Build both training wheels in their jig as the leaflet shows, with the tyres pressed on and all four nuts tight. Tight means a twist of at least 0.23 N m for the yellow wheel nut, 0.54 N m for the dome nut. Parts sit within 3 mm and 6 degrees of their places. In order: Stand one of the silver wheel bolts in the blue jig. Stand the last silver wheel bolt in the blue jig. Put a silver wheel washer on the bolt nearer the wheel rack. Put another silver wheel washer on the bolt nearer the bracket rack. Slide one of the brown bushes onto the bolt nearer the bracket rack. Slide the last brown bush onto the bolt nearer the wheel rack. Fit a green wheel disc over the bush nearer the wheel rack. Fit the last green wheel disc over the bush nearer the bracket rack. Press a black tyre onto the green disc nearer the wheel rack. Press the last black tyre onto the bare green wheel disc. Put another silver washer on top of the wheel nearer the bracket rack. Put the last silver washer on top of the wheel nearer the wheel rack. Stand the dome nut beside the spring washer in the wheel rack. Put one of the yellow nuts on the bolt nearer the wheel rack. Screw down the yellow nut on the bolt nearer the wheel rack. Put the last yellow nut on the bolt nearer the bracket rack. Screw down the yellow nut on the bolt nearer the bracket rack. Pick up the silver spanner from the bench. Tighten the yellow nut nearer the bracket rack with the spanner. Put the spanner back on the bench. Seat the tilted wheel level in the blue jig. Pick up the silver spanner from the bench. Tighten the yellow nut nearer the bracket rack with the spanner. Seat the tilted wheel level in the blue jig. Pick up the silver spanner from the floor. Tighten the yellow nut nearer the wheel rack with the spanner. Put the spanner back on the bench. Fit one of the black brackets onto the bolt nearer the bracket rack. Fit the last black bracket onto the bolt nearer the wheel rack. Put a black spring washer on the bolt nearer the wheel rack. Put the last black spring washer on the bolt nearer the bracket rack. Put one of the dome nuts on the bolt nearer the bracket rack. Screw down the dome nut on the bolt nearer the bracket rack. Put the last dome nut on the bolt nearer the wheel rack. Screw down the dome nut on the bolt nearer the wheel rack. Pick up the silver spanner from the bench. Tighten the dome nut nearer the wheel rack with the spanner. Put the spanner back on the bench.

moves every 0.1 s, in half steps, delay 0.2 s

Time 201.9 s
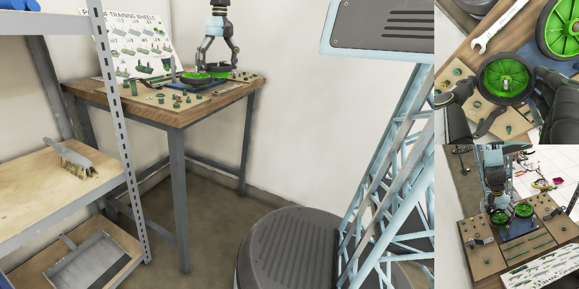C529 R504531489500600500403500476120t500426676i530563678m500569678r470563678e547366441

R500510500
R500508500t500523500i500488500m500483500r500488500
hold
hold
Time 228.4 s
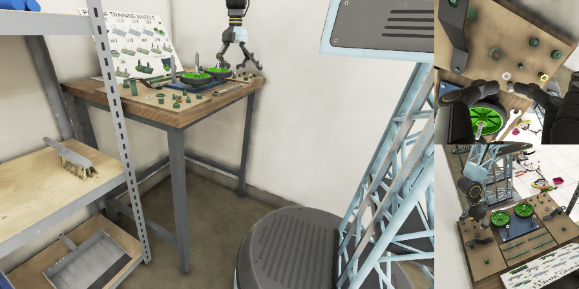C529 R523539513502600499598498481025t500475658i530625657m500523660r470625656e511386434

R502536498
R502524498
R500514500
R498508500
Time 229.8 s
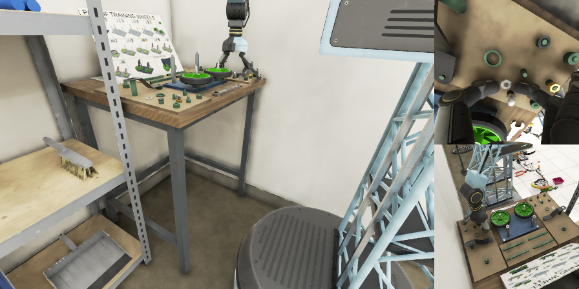C529 R524548513501600500598499480021t500477658i530625657m500521660r470625656e511391439

Rt500503500m500495500
hold
Rt500498500m500499500
Rt500500499i500497502m500497498r500497503
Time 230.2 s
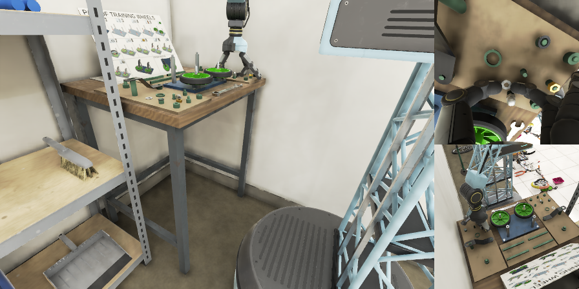C529 R524548513501600500598499480014t500479658i530625657m500517660r470625656e511391439

Rt500501499i500493506m500496498r500493506
Ri500493506r500493506
R500494500t500503499i500492506m500495498r500493506
R500486500i500492506r500492506
R500480500i500492506r500492506
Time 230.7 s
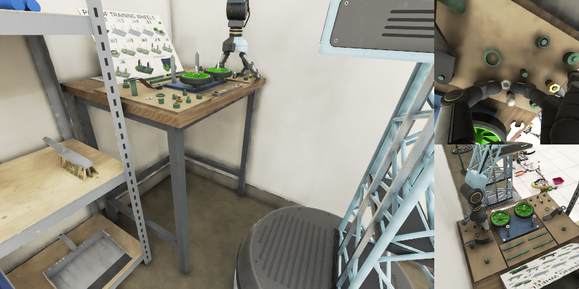C529 R524548513501600500598499480014t500479657i530619661m500516660r470619662e511391439

R500480500i500492505
R500480500i500492505r500494504
R500480500i500492505r500495503
R500480498i500492505
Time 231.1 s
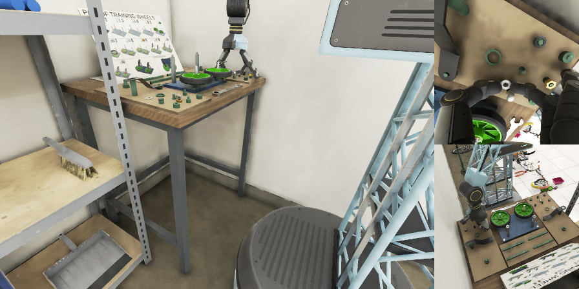C529 R524545513501600500598499480014t500479658i530609668m500516660r470611668e511388437

R500480498r500496502
R500480500r500496502
R500482500
R500488500r500496502
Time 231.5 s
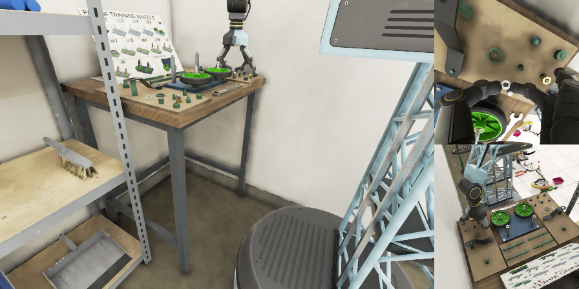C529 R524540512501600500598499480014t500479658i530601673m500516660r470605671e512386435

hold
hold
hold
R497484495500488500500
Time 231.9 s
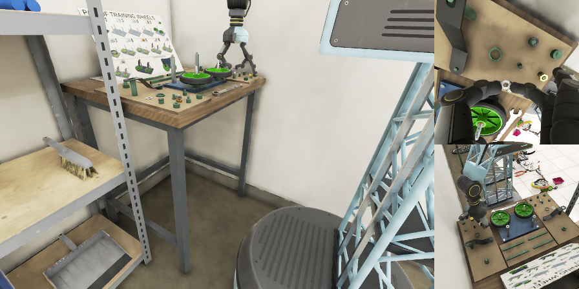C529 R524538512501600500598499480014t500479658i530601674m500516660r470601673e512385434

R491466492500478500500
R490454490500472502500
R488458489500472502500
R487470485500470500500
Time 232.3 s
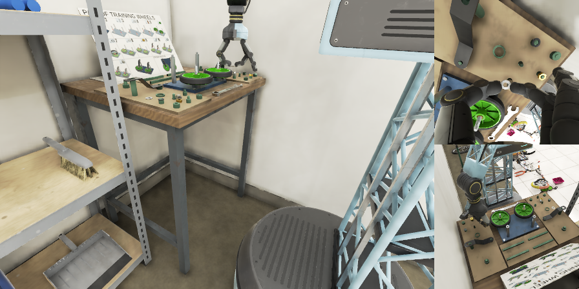C529 R522533511500600500600500493014t500479658i530601674m500516660r470601673e514380431

R482480480498468500500
R480486476498466500500
R482486478500466500500
R484486478500466500500
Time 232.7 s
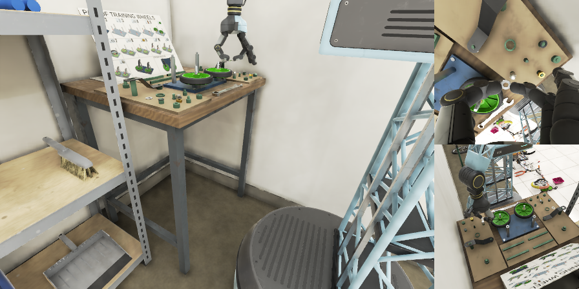C529 R519528508500600500599500515014t500479658i530601674m500516660r470601673e517375428

R480486476500466500500
R480486478500466500500
R482486476498466500500
R480486476498466500500
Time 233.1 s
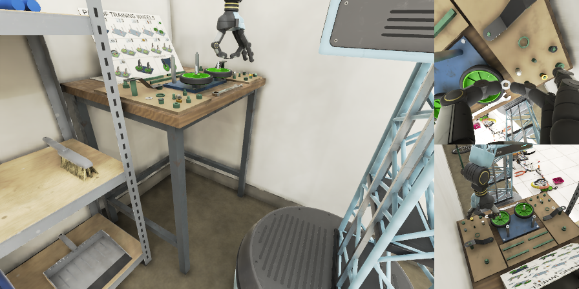C529 R516525503500600500592500539014t500479658i530601674m500516660r470601673e519371425

R482488476500466500500
R480492478500466500500
R480498478500466500500
R480502480500464500500
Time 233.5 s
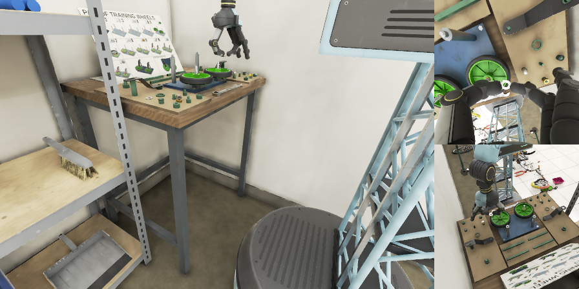C529 R512523498500600500580500560014t500479658i530601674m500516660r470601673e522367422

R482502478500464502500
R482500478498464502500
R480502478498464500500
R480502480500464500500
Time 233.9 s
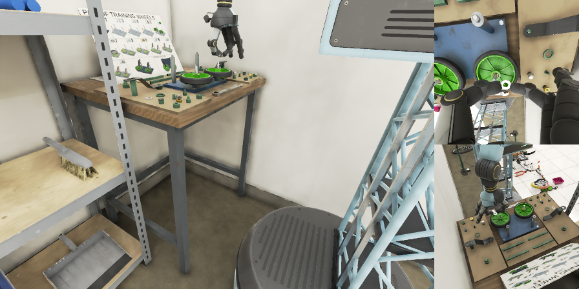C529 R508523494500600500562500578014t500479658i530601674m500516660r470601673e524365421

R480502478500466500500
R489506485500478500500
R493512493
R498516498
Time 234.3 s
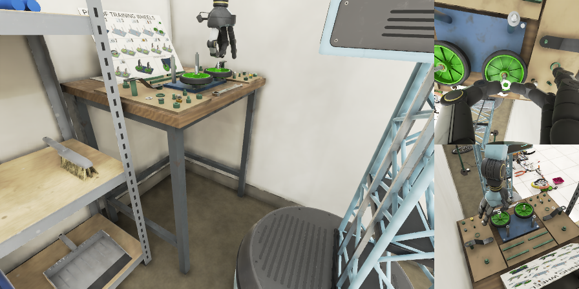C529 R504524490500600500543500590014t500479658i530600674m500516660r470601673e524364420

R498514498
hold
hold
R500500500
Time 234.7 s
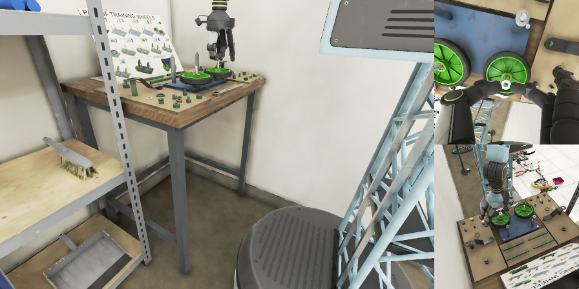C529 R504527489500600500543500590014t500479658i530600674m500516660r470601673e523366421

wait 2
R502500500
R504500501
R505500503
hold
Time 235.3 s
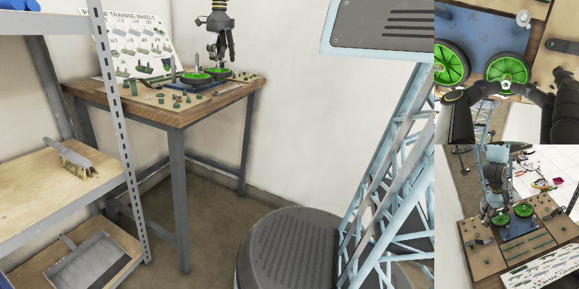C529 R504527489500600500543500590014t500479658i530600674m500516660r470601673e523366422

R502502500
R500506500
R500508500
R500508500
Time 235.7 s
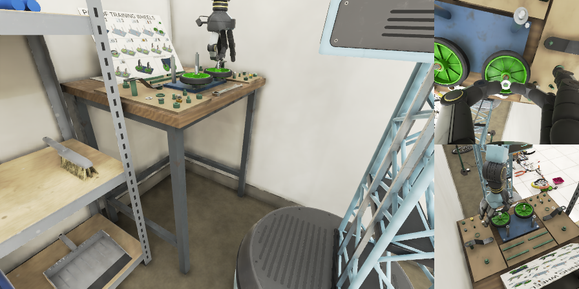C529 R505527490500600500543500590014t500479658i530600674m500516660r470601673e524366422

R500508500
R500508500
R500508500
R500506500
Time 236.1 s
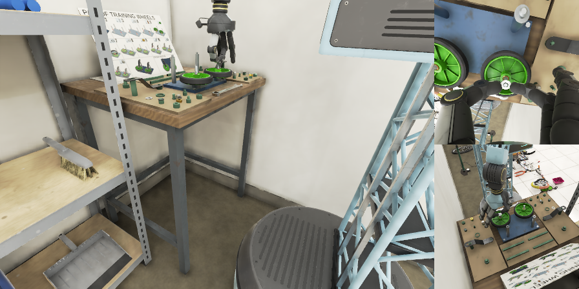C529 R505529490500600500543500590014t500479658i530600674m500516660r470601673e523367423

R500504500
hold
hold
hold
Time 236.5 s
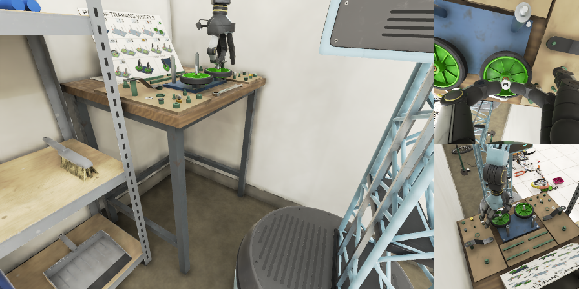C529 R505530490500600500543500590014t500479658i530600674m500516660r470601673e523368424

R500504500
R500508500
R500512500
R500512500
R500512500
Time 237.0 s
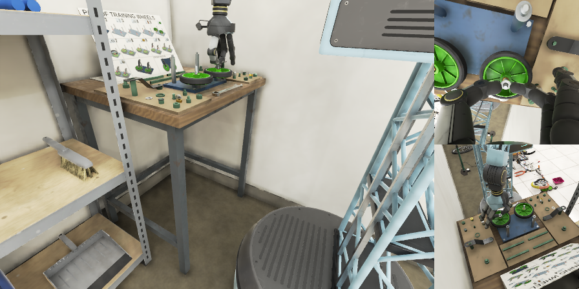C529 R505531490500600500543500590014t500479658i530601674m500516660r470601673e522368424

R500510500
hold
hold
hold
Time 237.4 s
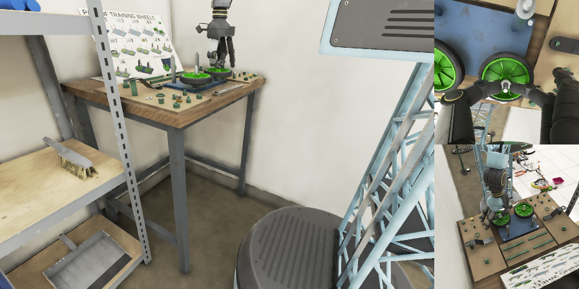C529 R505533490500600500543500590014t500479658i530600674m500516660r470601673e522370426

Rt500502499m500498499
Rt500499500m500499500
Rm500501500
hold
Rt500498500i500502499m500502500r500502499
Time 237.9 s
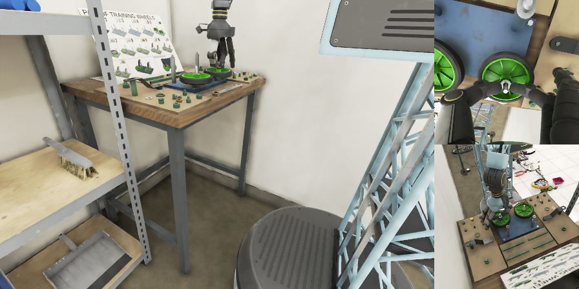C529 R505533490500600500543500590014t500479658i530600674m500516660r470601673e522370426

Rt500495500i500512492m500506500r500512493
Rt500496500i500516490m500506500r500516490
Ri500516489r500516489
Ri500513490r500513490
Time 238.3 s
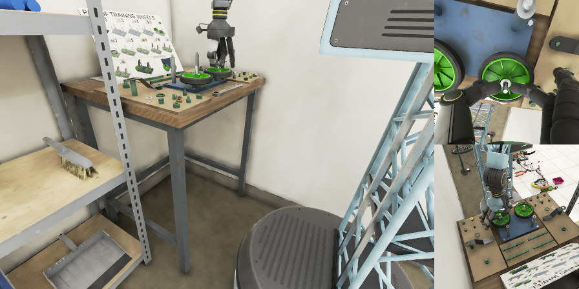C529 R505533490500600500543500590020t500476658i530606670m500520660r470607670e522369426

Ri500509493
Ri500506495m500501500r500506495
Ri500503497
hold
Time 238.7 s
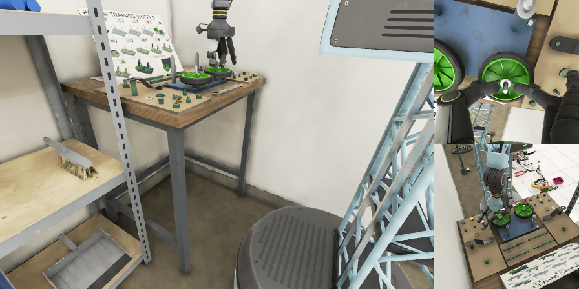C529 R505533490500600500543500590026t500474657i530623659m500523660r470622659e522370426

Ri500504497
Ri500503497
R500498500
R500484500i500504496
